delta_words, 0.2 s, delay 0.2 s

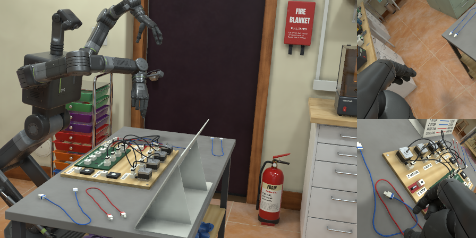R -132 517 2064, 0 100 0, 20 0 -98, 15, tips 15 26 124, 15 68 126, 6 44 74, -10 40 66, -22 39 59. L -146 234 2477, 0 100 0, -93 1 37, 96, tips 15 12 123, 21 -106 124, 4 -106 125, -13 -107 122, -28 -104 102. Base. Camera 1498, 1 25 97, 100 -5 0

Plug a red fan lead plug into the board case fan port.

R right 2 down 2 away 1 tipaway 0 open 1t500500501i500500500m500500500r500500500l500500500 L right 3 down 2 away 1 tipaway 0 B423513431
